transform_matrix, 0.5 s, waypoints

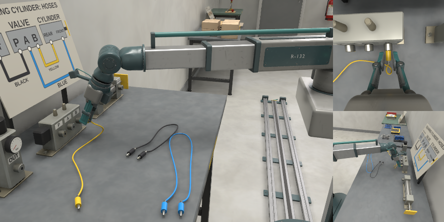R 846 285 68, 44 0 -90, 0 -100 0, 19. Camera 347 1111 490, 24 -89 -39, -96 -26 0
matrix: 0.898 0.001 0.441 0.846 0.002 -1.000 -0.001 0.285 0.441 0.002 -0.898 0.068; gripper: 0.019

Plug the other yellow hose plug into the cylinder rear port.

matrix: 0.898 0.036 0.438 0.835 0.033 -0.999 0.013 0.286 0.438 0.002 -0.899 0.089; gripper: 0.028
